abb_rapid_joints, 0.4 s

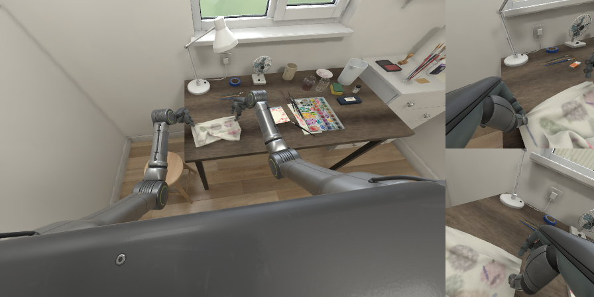R joints 33 6 75 18 -69 5, 765 -169 42, -3 21 -98, 99 13 0, 27, tips 18 25 148, 18 87 149, 7 51 88, -12 48 79, -26 47 71. L joints 27 -2 83 12 -68 20, 731 93 45, 2 -41 -91, -100 -7 1, 0, tips 19 -46 149, 20 -62 150, 7 -54 74, -12 -52 66, -26 -50 60. Torso joints 765. Camera 125 -9 728, 51 -7 -86, -13 -99 0
T_ROB_R: MoveAbsJ [33.0,6.3,74.9,17.9,-69.0,4.6], vmax, fine, tool0;
T_ROB_R: g_MoveTo 26.7;
T_ROB_R: Set_thumb [17.9,24.7,148.4];
T_ROB_R: Set_index [18.1,86.9,148.9];
T_ROB_R: Set_middle [7.4,51.4,87.8];
T_ROB_R: Set_ring [-12.0,48.1,78.6];
T_ROB_R: Set_little [-25.5,46.7,71.1];
T_ROB_L: MoveAbsJ [27.1,-1.5,83.2,12.1,-67.8,20.4], vmax, fine, tool0;
T_ROB_L: g_MoveTo 0.0;
T_ROB_L: Set_thumb [19.1,-45.6,149.3];
T_ROB_L: Set_index [19.7,-61.6,149.6];
T_ROB_L: Set_middle [7.4,-53.9,73.6];
T_ROB_L: Set_ring [-11.8,-52.1,65.8];
T_ROB_L: Set_little [-26.5,-50.3,59.6];
Set_torso [764.7];

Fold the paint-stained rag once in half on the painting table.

T_ROB_R: MoveAbsJ [32.8,6.3,75.2,17.9,-69.1,4.6], vmax, fine, tool0;
T_ROB_R: g_MoveTo 25.8;
T_ROB_R: Set_thumb [17.9,26.2,147.9];
T_ROB_R: Set_index [17.9,86.6,148.9];
T_ROB_R: Set_middle [7.4,51.6,88.0];
T_ROB_R: Set_ring [-12.0,48.2,77.8];
T_ROB_R: Set_little [-25.2,46.8,71.3];
T_ROB_L: MoveAbsJ [27.2,-1.5,83.4,12.2,-68.0,20.4], vmax, fine, tool0;
T_ROB_L: Set_thumb [20.2,-69.2,140.4];
T_ROB_L: Set_index [23.8,-39.5,140.3];
T_ROB_L: Set_middle [7.4,-53.9,73.2];
T_ROB_L: Set_ring [-12.8,-51.9,66.3];
T_ROB_L: Set_little [-26.0,-50.2,60.1];
